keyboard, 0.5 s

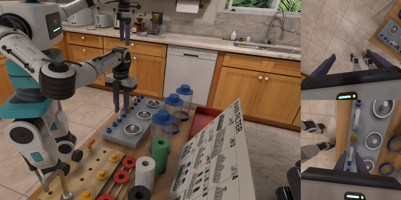R -107 462 747, 0 100 0, 93 0 -37, 34. L -145 241 1204, 0 100 0, 35 0 -94, 128. Base. Camera 536, 3 47 88, 100 -5 0

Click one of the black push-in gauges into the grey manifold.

R> a3 r36 s8 q1
